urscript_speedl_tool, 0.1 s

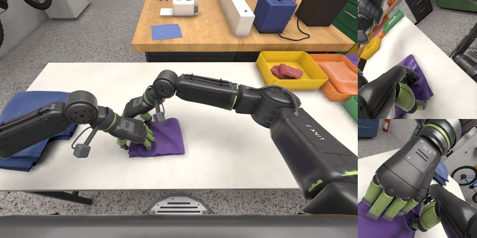R -152 488 311, -6 100 0, -100 -6 -5, 50, tips 15 14 124, 21 79 125, 4 80 125, -13 80 121, -27 82 110. L -144 486 218, -9 100 -1, -99 -9 -4, 56, tips 15 -11 124, 21 -82 125, 4 -82 125, -13 -82 122, -28 -85 110. Base. Head 0 55. Camera 509, 0 82 57, 100 0 0

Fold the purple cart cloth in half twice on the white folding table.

speedl(in_tool([-0.009, 0.013, 0.006, 0.00, 0.00, 0.00]), a=5) # right
rq_move(122) # right
set_thumb([0.000, 0.000, 0.000]) # right
set_index([0.000, 0.000, 0.000]) # right
set_middle([0.000, 0.000, 0.000]) # right
set_ring([0.000, 0.000, 0.000]) # right
set_little([0.000, 0.000, 0.000]) # right
speedl(in_tool([0.000, 0.008, 0.006, 0.00, 0.00, 0.00]), a=5) # left
rq_move(106) # left
set_thumb([0.000, 0.000, 0.000]) # left
set_index([0.000, 0.000, 0.000]) # left
set_middle([0.000, 0.000, 0.000]) # left
set_ring([0.000, 0.000, 0.000]) # left
set_little([0.000, 0.000, 0.000]) # left
set_base([0.000, 0.000, 0.00])
set_head([0.00, 0.00])
